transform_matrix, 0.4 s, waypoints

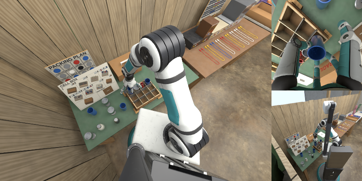R 385 347 160, 0 0 -100, 83 56 0, 49, tips 0 -32 146, 89 -29 145, 19 26 146, -19 27 147, -90 -29 145. Base. Camera 1 204 965, 41 10 -90, 24 -97 0
matrix: -0.556 0.831 0.000 0.385 0.831 0.556 -0.004 0.347 -0.004 -0.003 -1.000 0.160; gripper: 0.049; thumb: 0.000 -0.032 0.146; index: 0.089 -0.029 0.145; middle: 0.019 0.026 0.146; ring: -0.019 0.027 0.147; little: -0.090 -0.029 0.145
base: 0.000 0.000 0.000

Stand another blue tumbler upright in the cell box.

matrix: -0.556 0.831 0.000 0.386 0.831 0.556 -0.004 0.348 -0.003 -0.002 -1.000 0.151; gripper: 0.034; thumb: 0.000 -0.020 0.141; middle: 0.011 0.015 0.142; ring: -0.010 0.018 0.143; little: -0.089 -0.029 0.145
